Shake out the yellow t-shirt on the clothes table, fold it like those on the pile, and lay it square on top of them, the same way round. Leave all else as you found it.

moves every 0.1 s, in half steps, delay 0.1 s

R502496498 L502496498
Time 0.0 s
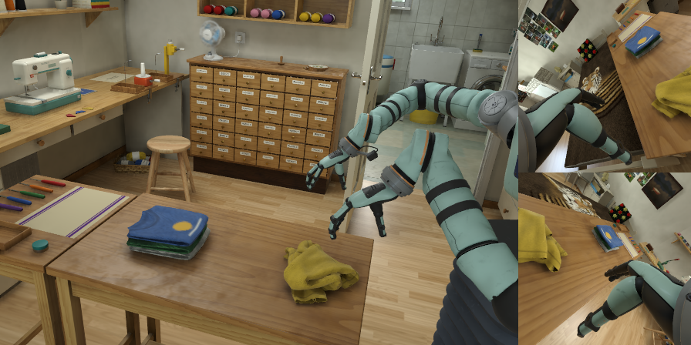C523 R557637541500600500400500494080t513490603i518589604m503590605e632578593 L555614439500600500600500506081t513510603i518411604m503411605e604605380

B502501495
B509503482
B518505466
B525507452
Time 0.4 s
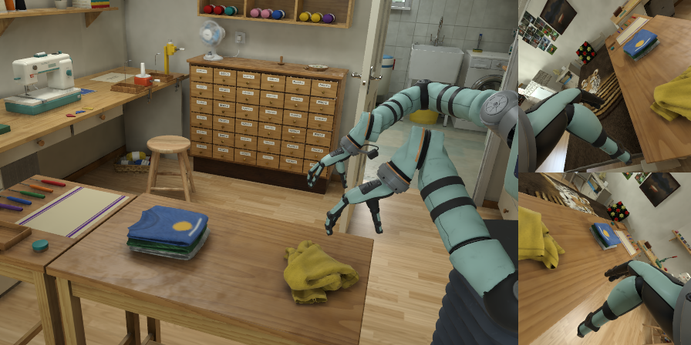C523 R558637546500600500400500500080t513490603i518589604m503590605e635578594 L551613444500600500600500500081t513510603i518411604m503411605e596605382

B530508441
B533508435
B532508436
B530508441
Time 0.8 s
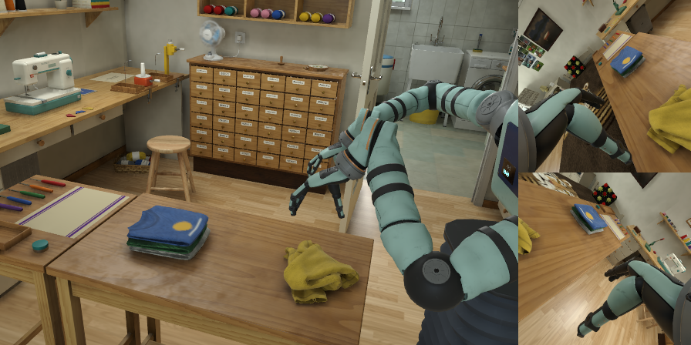C523 R560637563501600500402501519080t513490603i518589604m503590605e647578596 L534614465501600500598499481081t513510603i518411604m503411605e568605395

B525507451
B518505464
L506496496 B509503481
hold
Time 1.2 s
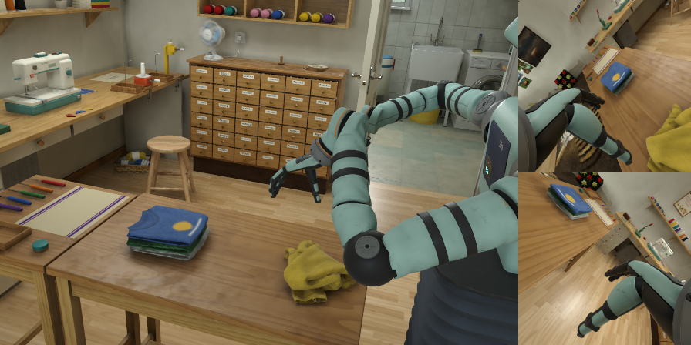C523 R564638573500600500404501530080t513490603i518589604m503590605e654578596 L527614478500600500596499470081t513510603i518411604m503411605e553605405

hold
hold
hold
hold
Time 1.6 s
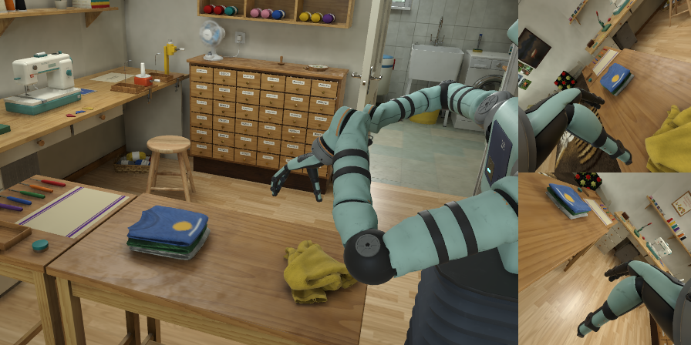C523 R565637572500600500404500530080t513490603i518589604m503590605e654578596 L528614478500600500596500470081t513510603i518411604m503411605e553605405

hold
hold
hold
hold
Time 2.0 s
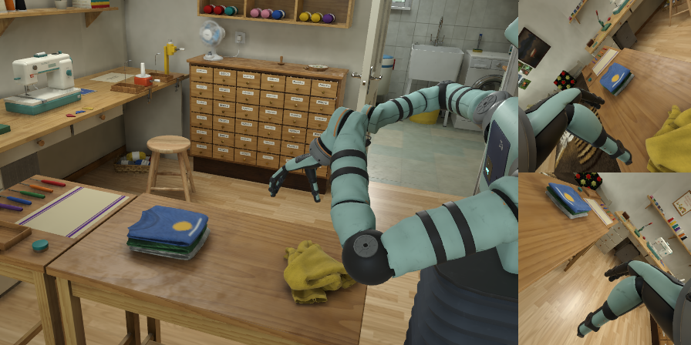C523 R564637573500600500404500530080t513490603i518589604m503590605e654578596 L527614478500600500596500470081t513510603i518411604m503411605e553605405

hold
R498498492500498500500t500506501i500494501m500494500 L500498494502500500500
R497500484500494500500t500511501i500489501m500488500 L499498490504500498500
R495500474500490500500t500511501i500487501m500488500 L499500486506502498500
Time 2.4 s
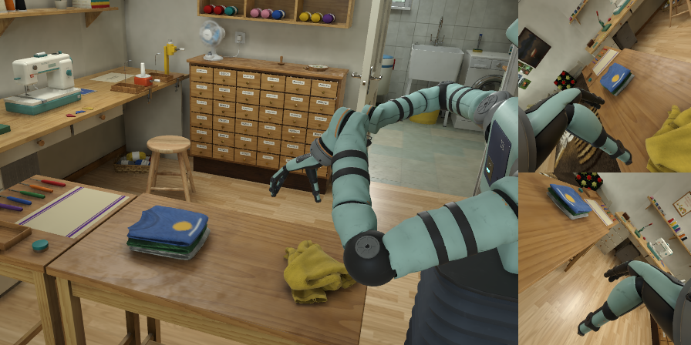C523 R564638571500600500404500528075t513495604i518582606m503584605e653579596 L527614477501600501596500470081t513510603i518411604m503411605e553606404

R494502466500486500500t500512500i500489500m500488500 L501500482508504496500
R492504456500480500500t500504500i500498500m500499500 L499500476510504495500
R491504447500476500500t501517500i500491500m500495500 L498502470512502495500
R487506441500474500500t500503500i500497500m500496500 L496502468514504495500
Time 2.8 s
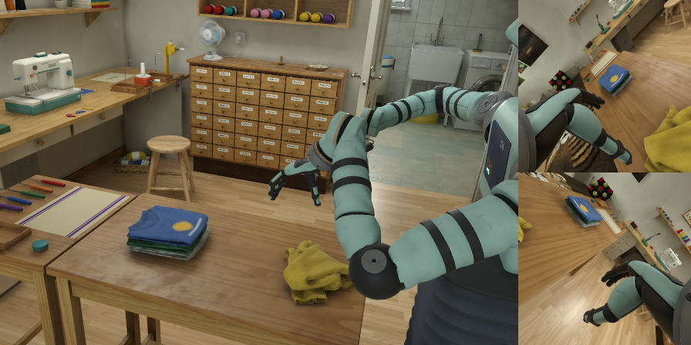C523 R562639562501600500401501514054t513507605i518573606m503575605e649582595 L527615473504600509595499468081t513510603i518411604m503411605e556609398

R483508435500472500500t500510500i500494500 L496504466514504495500
R484508431500470500500t500496500i500501500 L496504464516504495500
R486508431500470502500 L496504462516504493500
R485508433500470502500 L496504462516504493500
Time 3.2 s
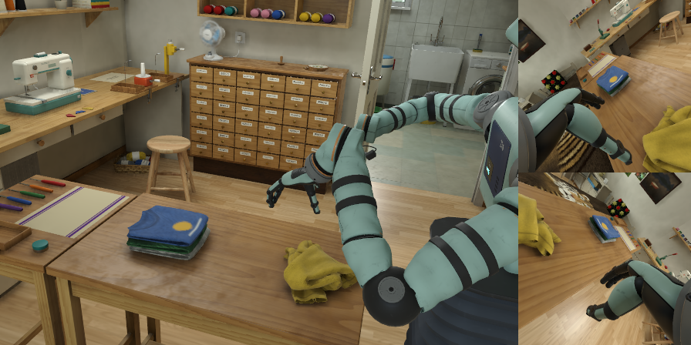C523 R558642548500600500400500491047t513510605i518570606m503571605e642589593 L526616466509597520594499465081t513510603i518411604m503411605e561614388

R485508433500468500500 L496504464516504493500e532528470
R486508431500468500500 L496504464516506493500
R486508431498470500500 L496506466516506495500
R485508433498470500500 L494506464516504495500
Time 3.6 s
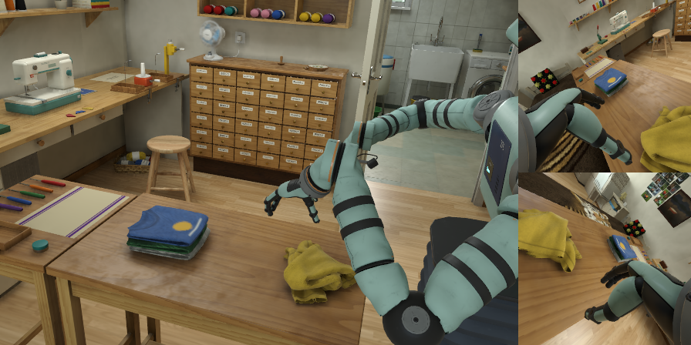C523 R555644533501600500405501468050t513508605i518570606m503571605e632594589 L525618458515594532592499461081t513510603i518411604m503411605e568620381

R485508433500470502500 L496504464516504493500
R485508433500470502500 L496504466516504493500
R485508435500470500500 L496504468516504493500
R487508439500472500500 L498504470514504493500
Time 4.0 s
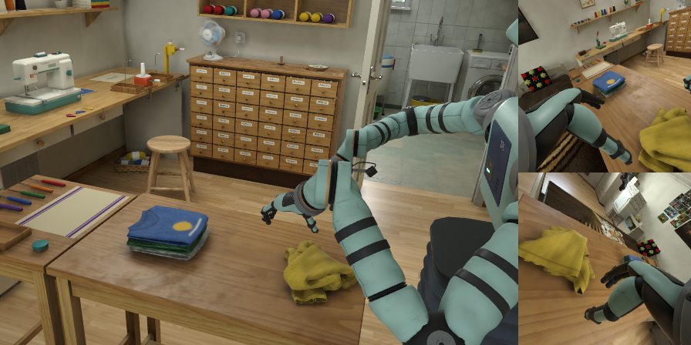C523 R551647518500600500415501447050t513508605i518570606m503571605e623598583 L523619451521588543591499458081t513510603i518411604m503411605e574623376

R489506447500476500500 L497504472512504495500
R492504458498482500500 L499502476510502497500e518514497
R494502466498484502500 L499502482508502496500
R495500476500488502500 L501500488506502498500
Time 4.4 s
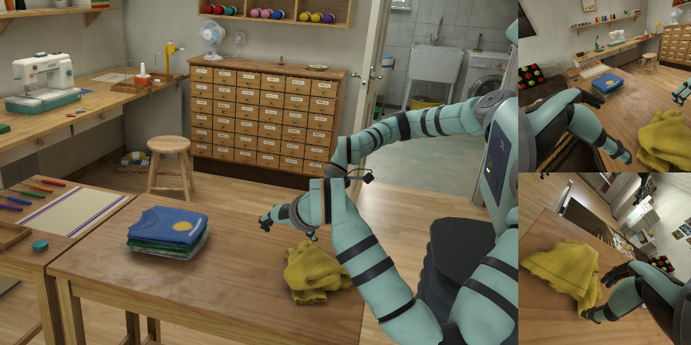C523 R549648508500600500425500434050t513508605i518570606m503571605e616600578 L523620446525583550590500455081t513510603i518411604m503411605e579626374

R499500484500492500500 L500498492504502498500
R500498492 L502498498
L502498500
hold
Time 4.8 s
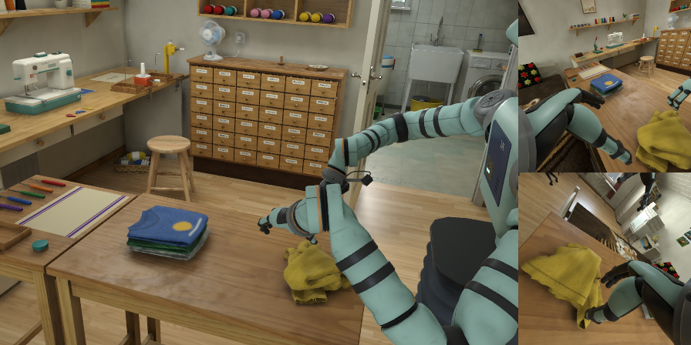C523 R548649506500600500427500432050t513508605i518570606m503571605e614601576 L523620445526582551589500455081t513510603i518411604m503411605e579626373

hold
hold
hold
R504496500 L504494500
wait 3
R504498500500500502500
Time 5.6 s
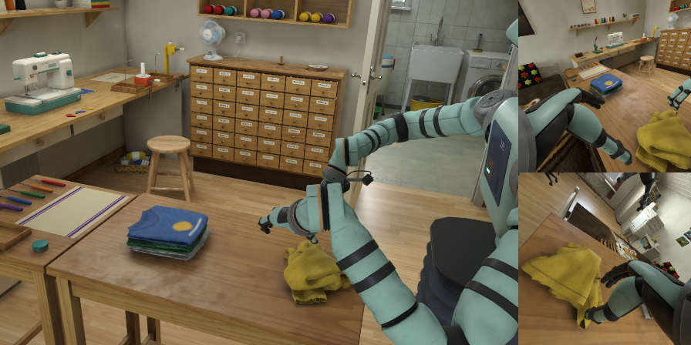C523 R548648506500600500427500432050t513508605i518570606m503571605e614600576 L523620445526582551589500455081t513510603i518411604m503411605e579626373

R506500498498498504500t500508499i500495499m500497499
R506504498496498506500t500501500i500499500m500498500
R508508498494498506500t500506500i500496500m500496500
R510514497492496508500t500498500i500501500m500500501
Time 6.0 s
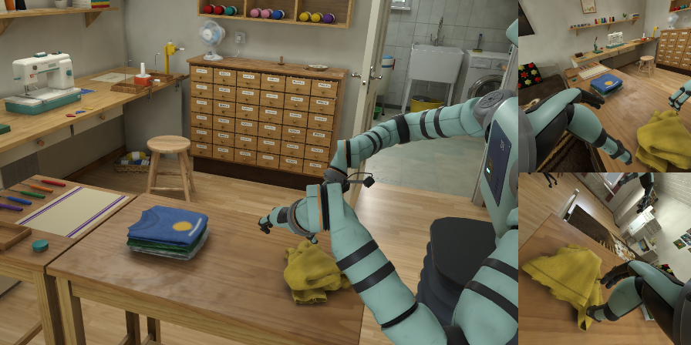C523 R549650506497600497428496431044t513512605i518568606m504568605e617603577 L523620445526582551589500455081t513510603i518411604m503411605e579626373

R508518494491496510500
R508520494491496510500m500501500
R506522496491496510500
R504524496489496509500
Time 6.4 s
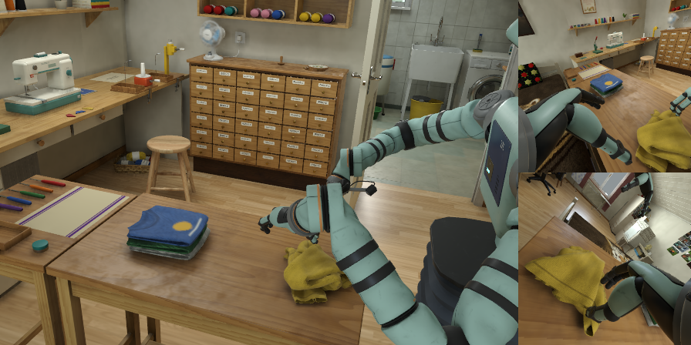C523 R550655504490599490431486429046t513510605i518568605m504569605e622608577 L523620445526582551589500455081t513510603i518411604m503411605e579626373

R504524494489496509500
R502526494491496510500
R500528496494496508500
R500528496496498506500
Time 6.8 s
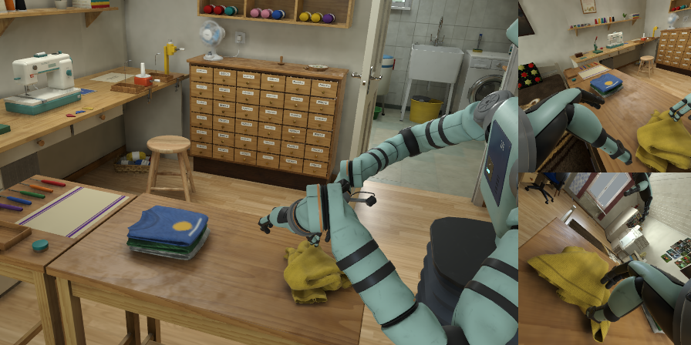C523 R550661503484597483435477428046t513510605i518568605m504569605e625613576 L523620445526582551589500455081t513510603i518411604m503411605e579626373

R500526496496498504500
R498518496
R500510498498500502500
R502504498
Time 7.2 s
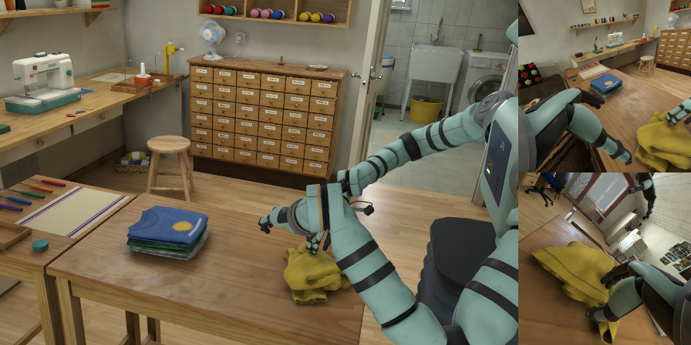C523 R550666502483597481436474428046t513510605i518568605m504569605e626615575 L523620445526582551589500455081t513510603i518411604m503411605e579626373

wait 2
R502496500
Rt500503500i500497500m500497500
Rt500505500i500495500m500495500
Rt500505500i500495500m500495500
Rt500505500i500495500m500495500
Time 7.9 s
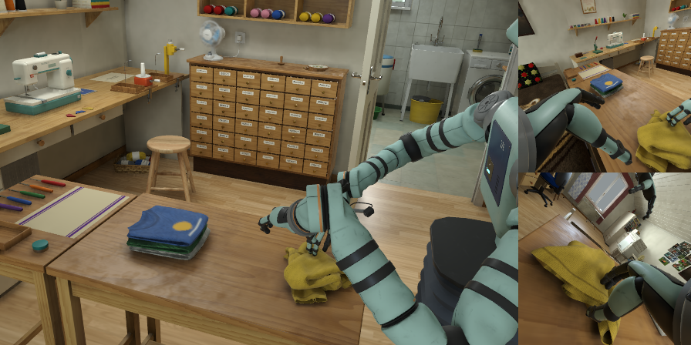C523 R550666502482596481436474428039t513513605i518565605m504565605e626615574 L523620445526582551589500455081t513510603i518411604m503411605e579626373

Rt500504500i500495500m500495500
Rt500504500i500495500m500495500
Rt500504500i500495500m500495500
Rt499504500i500495500m500495500
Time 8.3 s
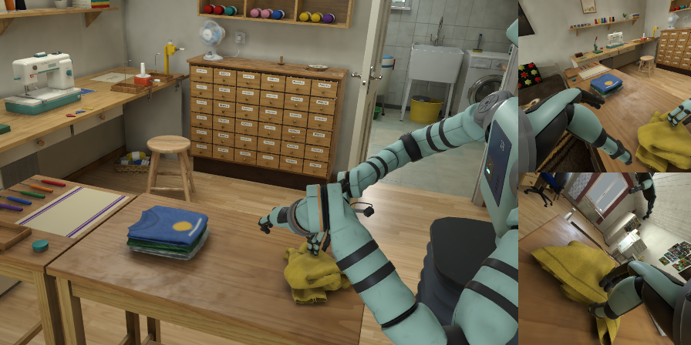C523 R550666502482597481436474428029t513518605i518559605m504559605e626615574 L523620445526582551589500455081t513510603i518411604m503411605e579626373

Rt499505500i500495500m500495500
Rt500505500i500495500m500495500
Rt500505500i500495500m500495500
Rt500505500i500495500m500494500
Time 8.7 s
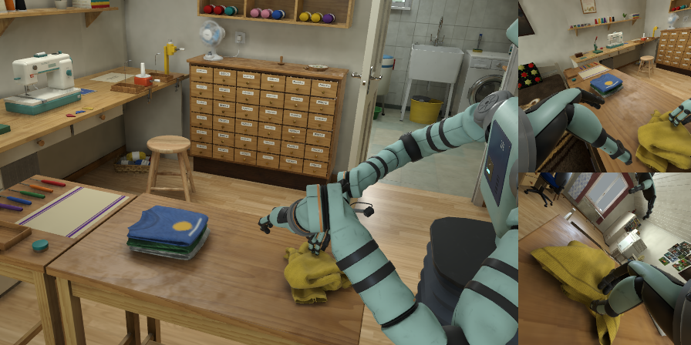C523 R550666502482597481436474428018t513523605i518553605m504553606e626615574 L523620445526582551589500455081t513510603i518411604m503411605e579626373

Rt500505500i500494500m500494500
Rt500505500i500494500m500494500
Rt500506500i500494500m500494500
Rt500506500i500493500m500494500
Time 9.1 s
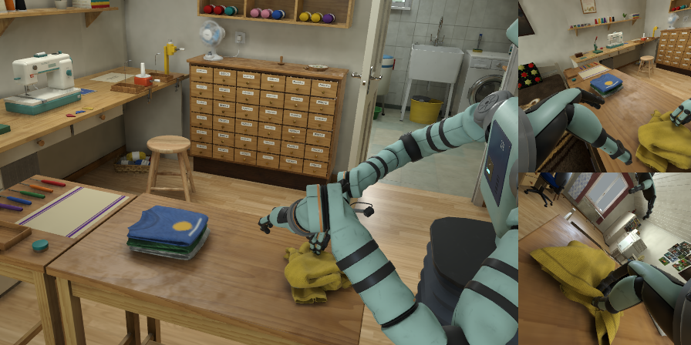C523 R550666502482597481436474428006t513528605i518547606m504547606e626615574 L523620445526582551589500455081t513510603i518411604m503411605e579626373

Rt500506500i500493499m500494500
Rt500507499i500493498m500493499
Ri500496499m500497499
Rt501519493i498488495m501493496
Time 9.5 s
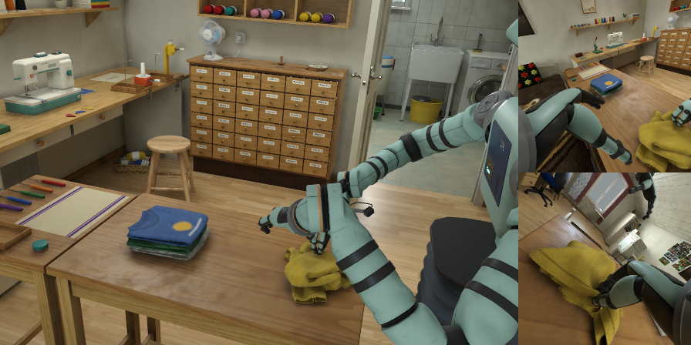C523 R550666502482597481436474428000t513530606i518543606m504543607e626615574 L523620445526582551589500455081t513510603i518411604m503411605e579626373

Rt503532485i497480490m501488493
Rt506541476i496473484m501484490
hold
hold
Ri496475485
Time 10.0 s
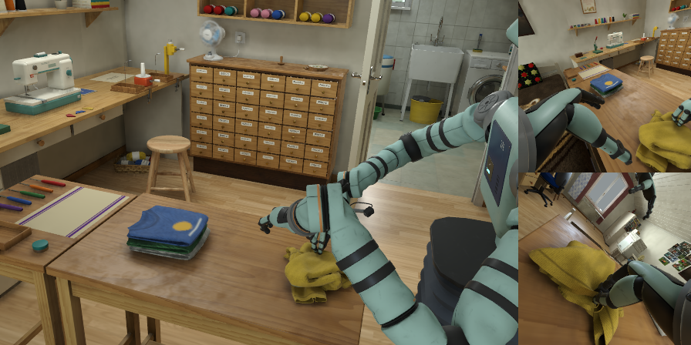C523 R550666502482597481436474428000t513532605i518541605m504540606e626615574 L523620445526582551589500455081t513510603i518411604m503411605e579626373

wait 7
R502494500502502498500
R502488500502504498500
R502482502500506498500
R502478504500510498500
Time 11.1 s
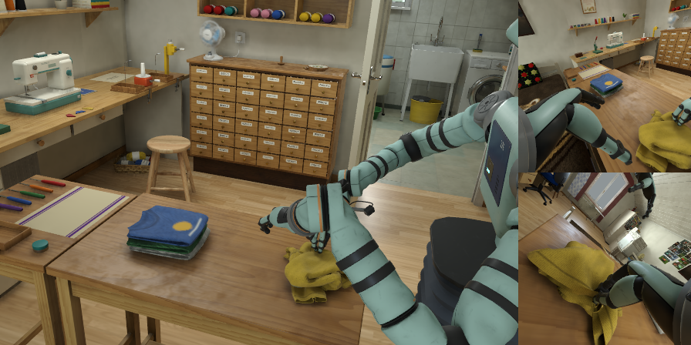C523 R550664502483597482433475430000t513532605i518541605m504540606e626615575 L523620445526582551589500455081t513510603i518411604m503411605e579626373

R502474506502512498500
R502468506502514498500
R502466506502516498500
R502468506504516498500
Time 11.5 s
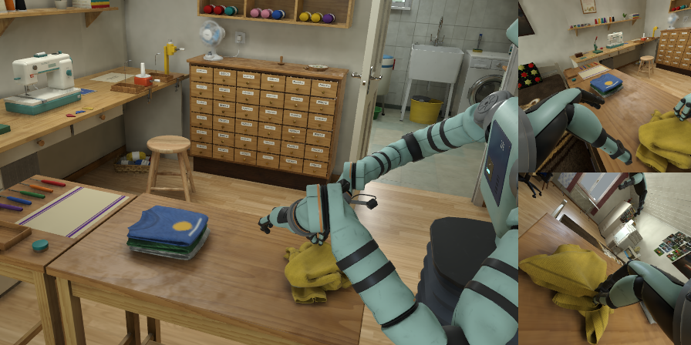C523 R549658504483597485426477437000t513532605i518541605m504540606e627616575 L523620445526582551589500455081t513510603i518411604m503411605e579626373

R502468506504514496500
R502468506502514496500
R502468504502516498500
R502468506502516498500
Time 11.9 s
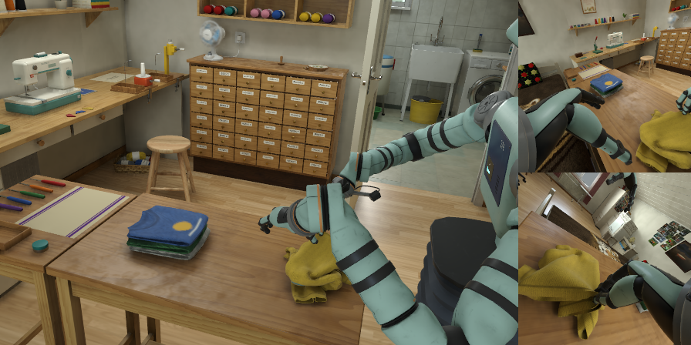C523 R549652505484598489418481446000t513532605i518541605m504540606e627615575 L523620445526582551589500455081t513510603i518411604m503411605e579626373

R502470506502512498500
R502474504502510498500
R502482502502508498500
R502488500500506498500
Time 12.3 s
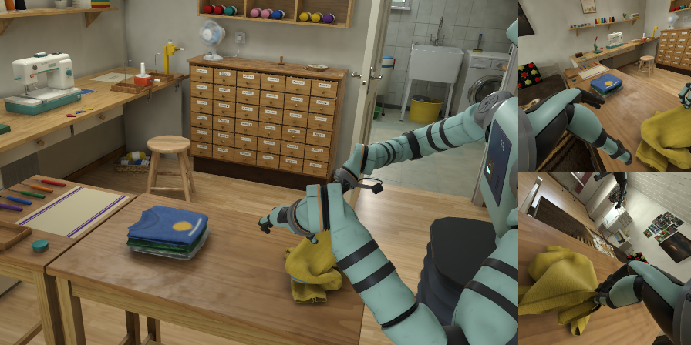C523 R549647506485598492414483452000t513532605i518541605m504540606e626614575 L523620445526582551589500455081t513510603i518411604m503411605e579626373

R502492500
hold
hold
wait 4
L506498504t500495501i500505501m500506500
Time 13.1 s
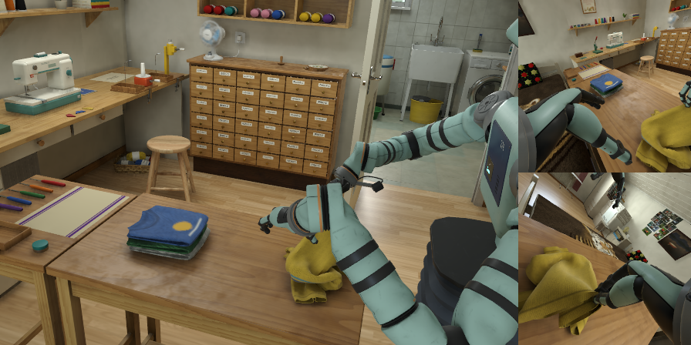C523 R549646506485599492413483453000t513532605i518541605m504540606e626614575 L523620445526582551589500455081t513510603i518411604m503411605e579626373

L512500509498500502500t500489501i500511501m500511500
L515500513496498502500t500489501i500512501m500512500
L521502517496500504500t500488500i500511500m500512500
L525504521494500504500t500489500i500511500m500512500
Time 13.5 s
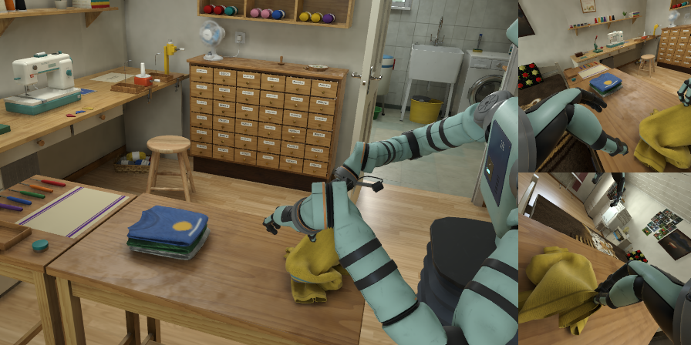C523 R549646506485599492413483453000t513532605i518541605m504540606e626614575 L526621448525583549589500455061t513498605i518424606m504424605e580627374

L529508526494500504500t500489500i500511500m500512500
L533510528492500504500t500495500i500502500m500502500
L536512532490498503500t501483498i500509499m500505499e503512518
L542516536490498505500t500498500i500503500m500502500e503516522
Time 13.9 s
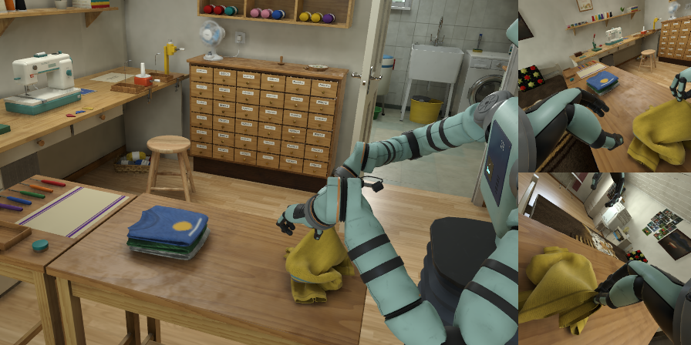C523 R549646506485599492413483453000t513532605i518541605m504540606e626614575 L532624454522587544590500456041t513486604i518433606m504432605e580629376

L546520540490500505500t500493499i500507499m500505499e503516522
L546522540488500505500t499504500i500498500m500501500e503514526
L546522540488500505500i500498500e504514530
L544526538488500507500
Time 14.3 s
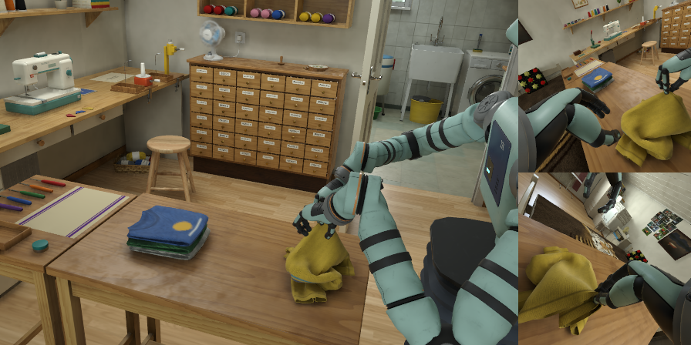C523 R549646507485599492413483453000t513532605i518541605m504540606e626614575 L542629463518592536590500456035t513484604i518436605m504436605e581632382

L544528538488498507500
L544528538488498505500
L544530536488500505500
L542530534488500505500
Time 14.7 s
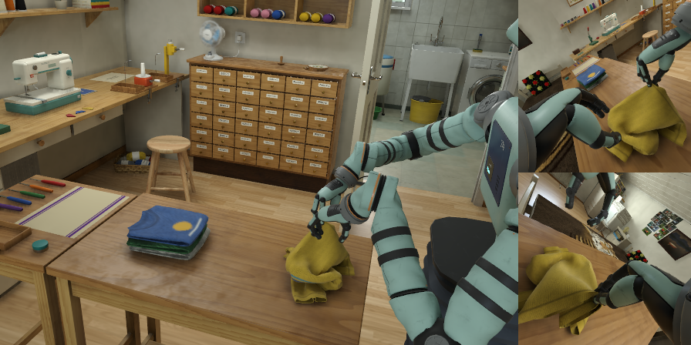C523 R549646507485599492413483453000t513532605i518541605m504540606e626614575 L551637471513595527590500457037t512485604i518436605m504436605e583636389

L542532534488500505500
L542532534488500507500
L542534532488498507500
L540534532488498505500
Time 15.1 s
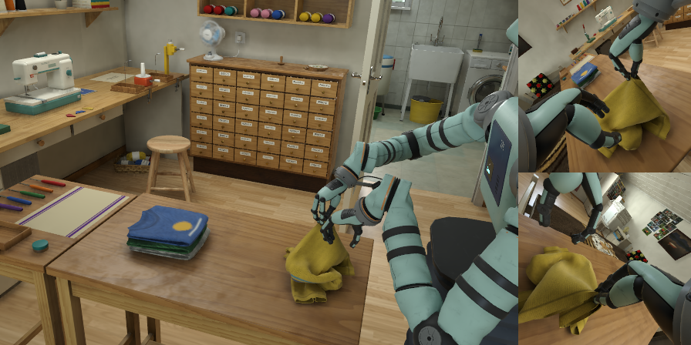C523 R549646507485599492413483453000t513532605i518541605m504540606e626614575 L559645478507598518591501458037t512486604i518436605m504436605e587640397

L538534532488500505500
L542538532488500505500
L544540532488500505500
L540542530488500505500
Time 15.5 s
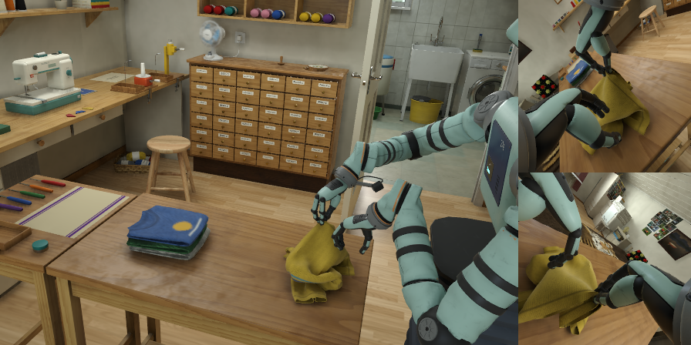C523 R549646507485599492413483453000t513532605i518541605m504540606e626614575 L568654486503600508591500459037t512486604i518436605m504436605e592643405

L533544524488500505500e507504522
L523544515492500506500
L510542509494500504500
L502538502
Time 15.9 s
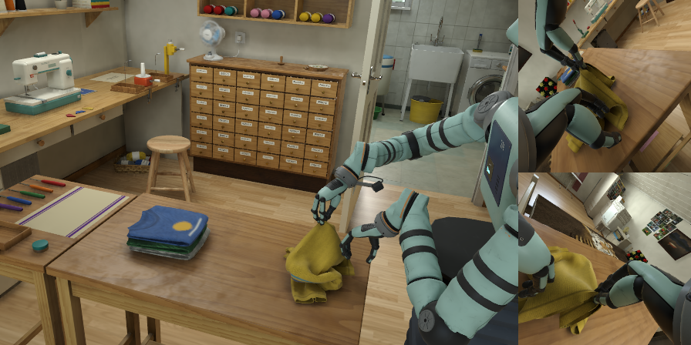C523 R550646507485599492413483453000t513532605i518541605m504540606e626614575 L573664490499600500591501459037t512486604i518436605m504436605e593643408

L498534500
L492524502
L490514503
L488506503
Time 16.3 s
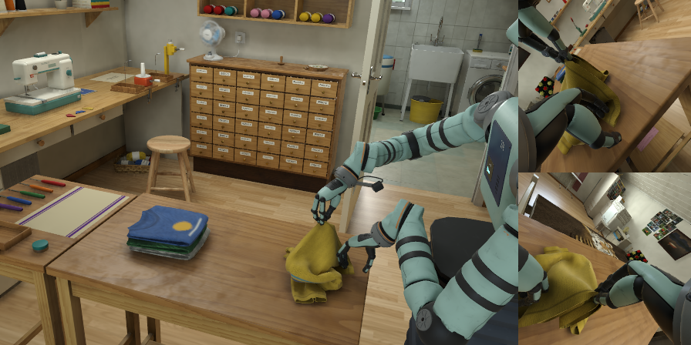C523 R549646507485599492413483453000t513532605i518541605m504540606e626614575 L571670490499600500591500459037t512486604i518436605m504436605e591642407

L490500503
L494498502
hold
hold
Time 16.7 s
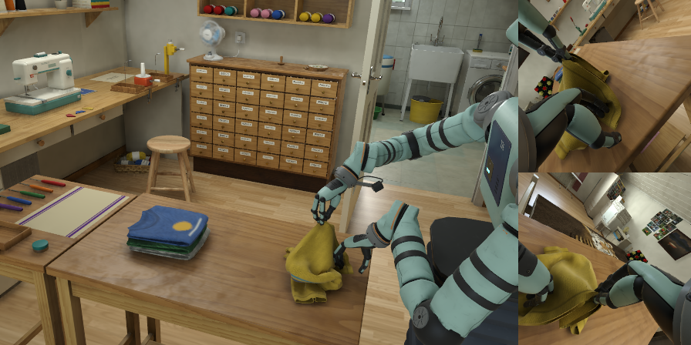C523 R550646507485599492413483453000t513532605i518541605m504540606e626614575 L569671491500600500591500459037t512486604i518436605m504436605e590642408

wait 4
L502498496
hold
hold
hold
L500498500
Ri496475485 L502502502
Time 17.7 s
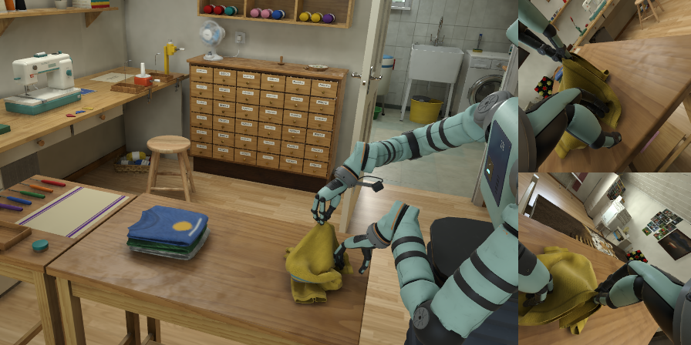C523 R550646507485599492413483453000t513532605i518541605m504540606e626614575 L570671491500600500591500459037t512486604i518436605m504436605e590642408

L502504502
L502504500
L502502498
L500502498
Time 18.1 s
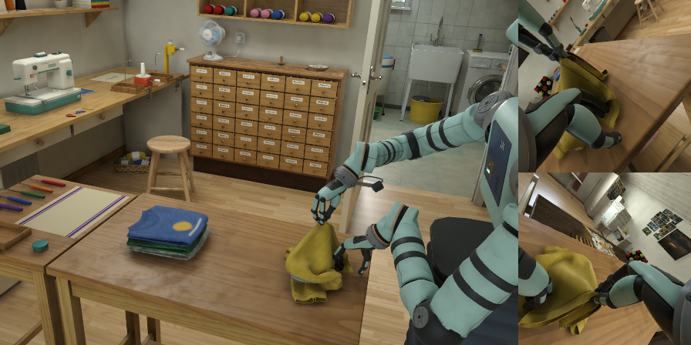C523 R550646507485599492413483453000t513532605i518541605m504540606e626614575 L570672491499600500591500459037t512486604i518436605m504436605e590642408

L500504498
L502504498
L502504498m500499501
hold
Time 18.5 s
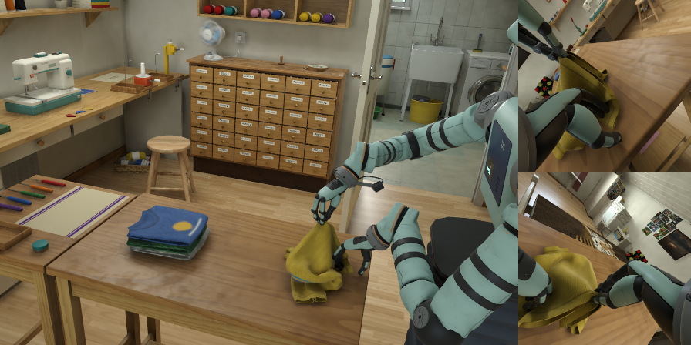C523 R550646507485599492413483453000t513532605i518541605m504540606e626614575 L570672491499600500591501459037t512486604i518436605m504436605e590642408

hold
Lt500495500i500504500m500504500
hold
Li500504500m500504500
Lt500497500i500504500m500504500
Lt500497500i500504500m500504500
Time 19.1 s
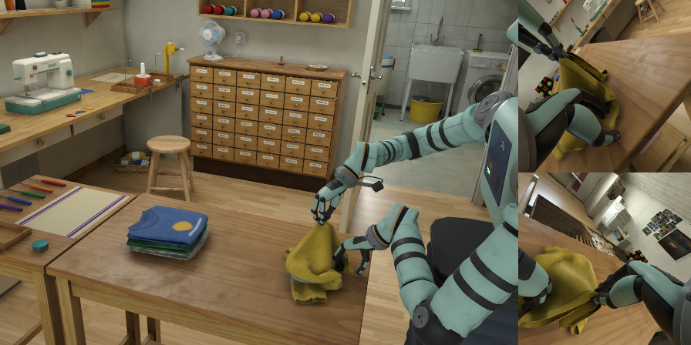C523 R549646507485599492413483453000t513532605i518541605m504540606e626614575 L569672492499600500591501459030t513481604i517438605m504439605e590642408

Li500504500m500504500
Lt500497500i500504500m500504500
L502502498t500497500i500504500m500504500
Lt500497500i500504500m500504500
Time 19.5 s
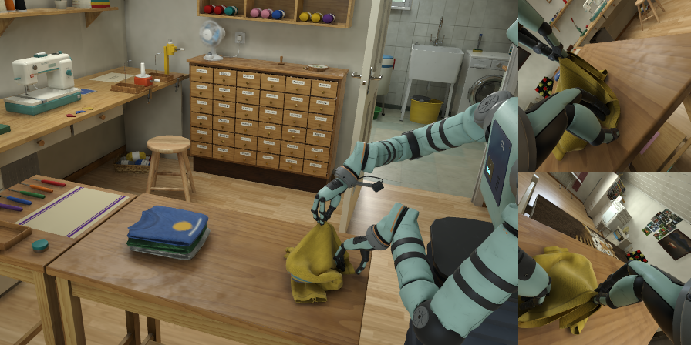C523 R550646507485599492413483453000t513532605i518541605m504540606e626614575 L569672491499600500591501459023t513478604i517441605m504444605e590642408

Lt500497500i500504500m500504500
Lt500497500i500504500m500504500
Lt500497500i500504500m500504500
L502504496t500497500i500504500m500504500
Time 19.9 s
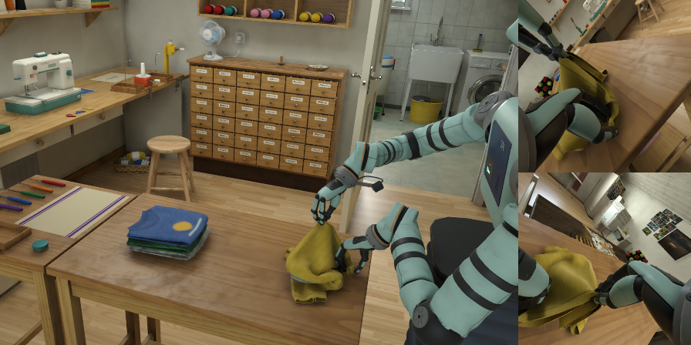C523 R550646507485599492413483453000t513532605i518541605m504540606e626614575 L569672492499600500591501459016t513475604i517445605m504448605e590642408

Lt500496500i500504500m500504500
Li500504500m500504500
Lt500496500i500504500m500504500
Lt500496500i500504500m500504500
